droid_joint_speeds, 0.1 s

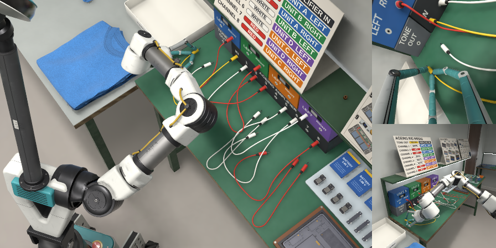R joints -38 142 61 103 -118 80 97, 774 -252 10, 65 -40 -65, -55 34 -76, 13, tips 0 -24 200, 7 -2 197, -7 -2 197. Torso joints 120. Base. Camera -341 -785 1829, 41 22 -89, 33 -94 -9

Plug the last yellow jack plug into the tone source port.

[0.00, 0.00, 0.00, 0.00, 0.00, 0.00, 0.00, 0.91, 0.000, 0.000, 0.000, 0.000, 0.000, 0.000, 0.000, 0.000, 0.000, 0.000, 0.000, 0.000, 0.00]
